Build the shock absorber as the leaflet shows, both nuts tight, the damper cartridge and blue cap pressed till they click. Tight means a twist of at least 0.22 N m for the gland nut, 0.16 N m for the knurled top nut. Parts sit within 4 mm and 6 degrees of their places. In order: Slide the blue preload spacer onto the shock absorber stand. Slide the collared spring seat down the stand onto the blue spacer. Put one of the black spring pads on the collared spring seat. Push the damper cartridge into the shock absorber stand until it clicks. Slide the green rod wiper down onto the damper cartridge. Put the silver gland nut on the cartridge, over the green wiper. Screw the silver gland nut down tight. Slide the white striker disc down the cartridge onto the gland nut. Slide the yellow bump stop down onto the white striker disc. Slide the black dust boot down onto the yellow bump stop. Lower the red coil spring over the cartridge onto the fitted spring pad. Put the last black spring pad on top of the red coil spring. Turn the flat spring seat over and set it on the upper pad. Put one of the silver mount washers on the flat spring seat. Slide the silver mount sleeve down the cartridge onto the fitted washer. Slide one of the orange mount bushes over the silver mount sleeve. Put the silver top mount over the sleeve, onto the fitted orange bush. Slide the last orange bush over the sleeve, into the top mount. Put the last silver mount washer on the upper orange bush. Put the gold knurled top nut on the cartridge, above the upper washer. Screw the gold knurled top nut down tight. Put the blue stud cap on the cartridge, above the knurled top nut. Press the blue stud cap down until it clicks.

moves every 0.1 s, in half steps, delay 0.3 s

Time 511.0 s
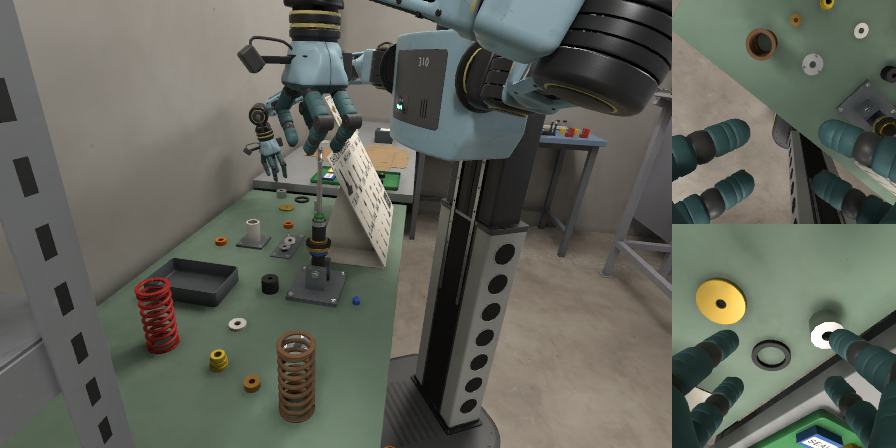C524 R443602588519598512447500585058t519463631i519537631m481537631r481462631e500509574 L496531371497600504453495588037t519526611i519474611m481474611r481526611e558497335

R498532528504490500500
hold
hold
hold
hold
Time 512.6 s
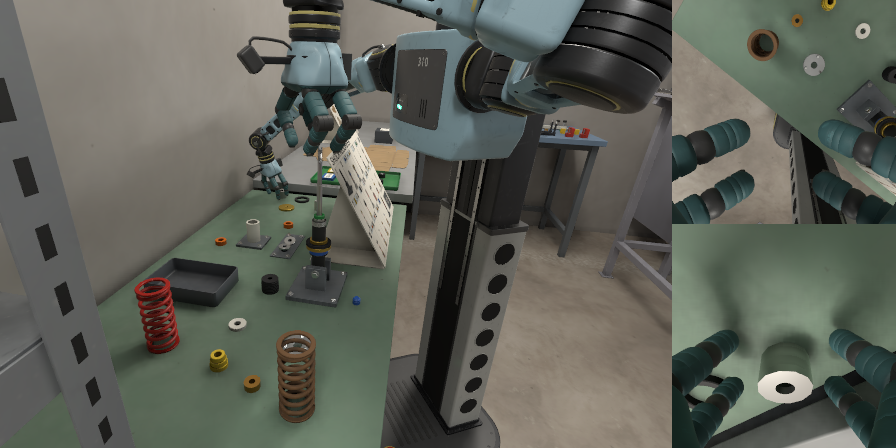C524 R442624598519597517437499578058t519463631i519537631m481537631r481462631e487525560 L496531370498600503453496588037t519526611i519474611m481474611r481526611e558497335

hold
Rt500506500i500494500m500494500r500506500
Rt500512500i500488500m500488500r500512500
Rt500512500i500488500m500488500r500512500
L502498500
Rt500510497i500485496m500485496r500515496
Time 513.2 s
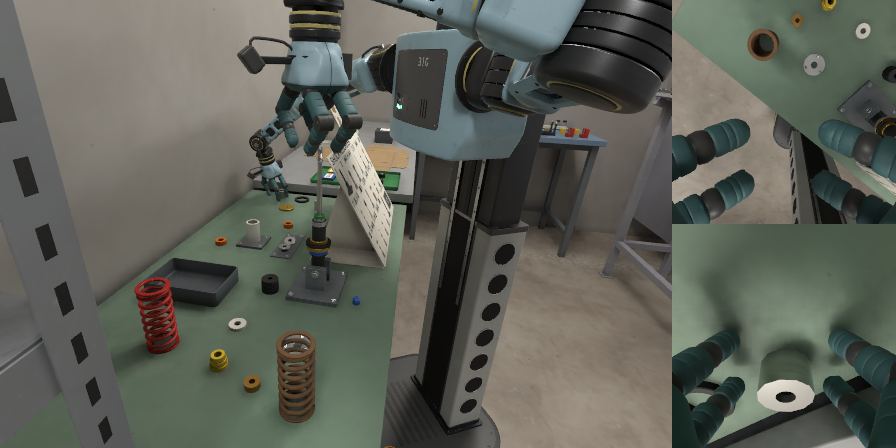C524 R442624598518597517437499578049t519468631i519533631m481533631r481467631e487526560 L496531370498600503453496588037t519526611i519474611m481474611r481526611e558497335

R502498500t500517494i500473490m500473490r500527490
R502494500t500517493i500473488m500470487r500529488
R502486500t500510496i500483492m500472488
R502480500t500489505i500516507m500497500r500503500
R504472500r500504501
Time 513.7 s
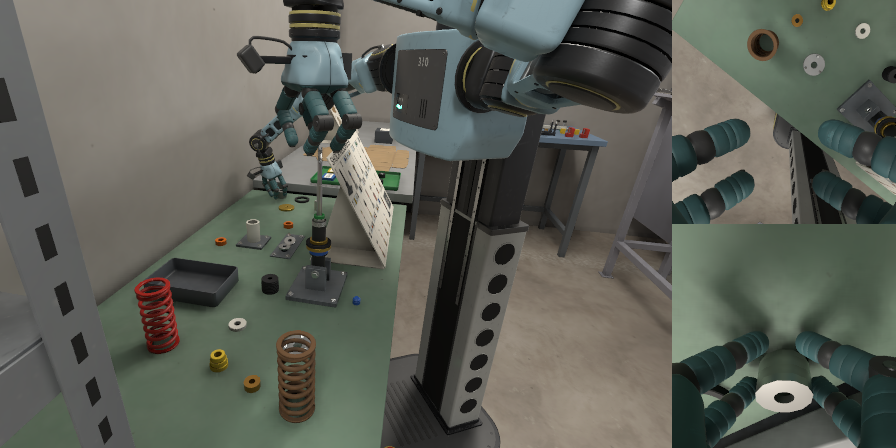C524 R442624598519597517437499578000t519489626i519506624m481525631r481475631e487526560 L496531371498600503453496588037t519526611i519474611m481474611r481526611e558497335

R504466500i500517507m500496500
R504472500m500494500r500507500
Rm500493500r500507499
Rm500492499r500508498
R502494498r500508498
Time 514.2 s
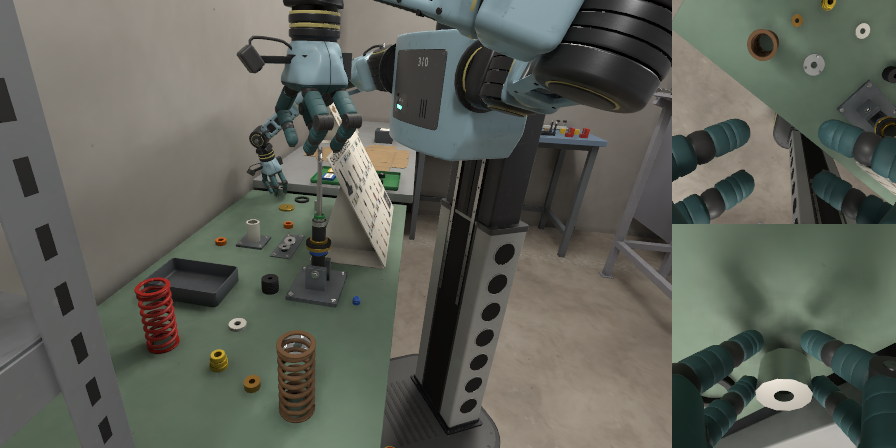C524 R442620599518597517437498578026t519479631i519521631m481526632r481474632e489521563 L496531371498600503453496588037t519526611i519474611m481474611r481526611e558497335

Rm500491498r500509498
Rm500490498r500510497
Rm500489497
R504484496r500511497
R504466490m500488497r500511497
R508440478500498500500m500488496r500512496
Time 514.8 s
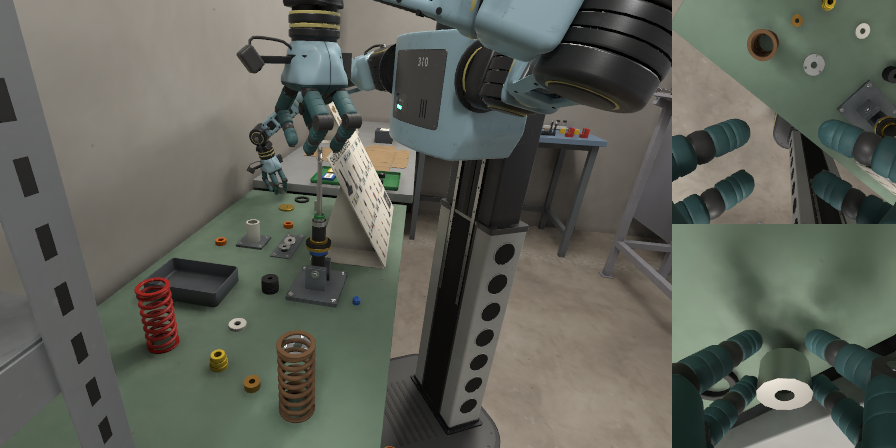C524 R442619599518597517437499578027t519478631i519522631m481526632r481475632e489521564 L496531371498600503453496588037t519526611i519474611m481474611r481526611e558497335

R510416462500494500500m500487496
R516400444500488500500m500486496r500513496
R522390426500486500500m500486496
R528390412500484500500m500485496r500514496
R532394402500482500500m500485495r500515495
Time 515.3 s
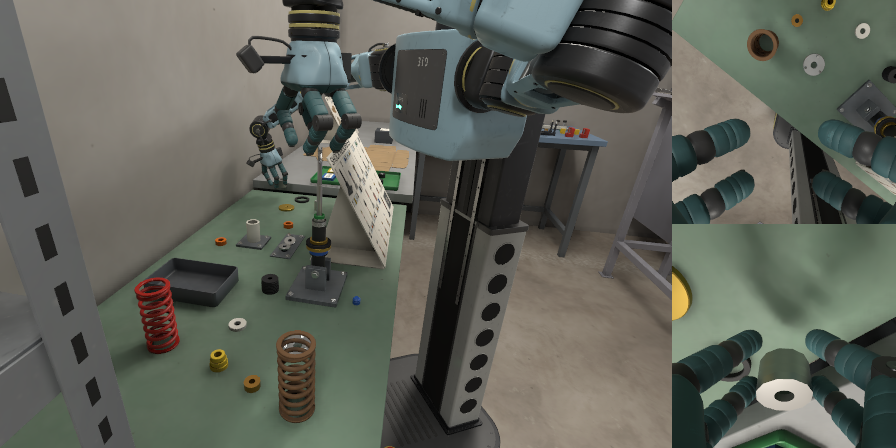C524 R443610595518597517436498577027t519478631i519522631m481525632r481475632e494515569 L496531371498600503453496588037t519526611i519474611m481474611r481526611e558497335

R534400396500482500500m500484495
R535404388500482498500r500516495
R535408382500482498500m500483495
R539412378500482498500r500517495
R541416376500482498500m500482494r500518495
